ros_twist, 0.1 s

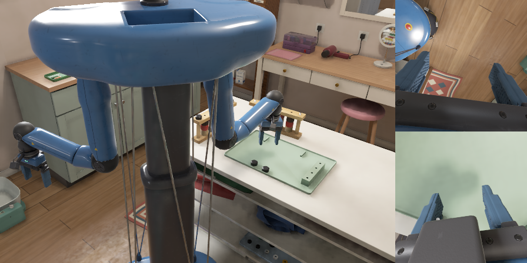R 250 -542 874, 0 0 -100, -20 -98 0, 64. L 220 472 864, 0 0 -100, 64 77 0, 94. Base. Camera -1007 152 1768, 82 -23 -52, -26 -97 2

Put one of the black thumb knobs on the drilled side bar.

right_twist: {linear: {x: -0.109, y: 0.056, z: -0.028}, angular: {x: -0.01, y: 0.04, z: -0.67}}
right_gripper: {position: 0.064}
left_twist: {linear: {x: 0.000, y: 0.000, z: 0.000}, angular: {x: 0.00, y: 0.00, z: 0.00}}
left_gripper: {position: 0.094}
cmd_vel: {linear: {x: 0.000, y: 0.000}, angular: {z: 0.00}}
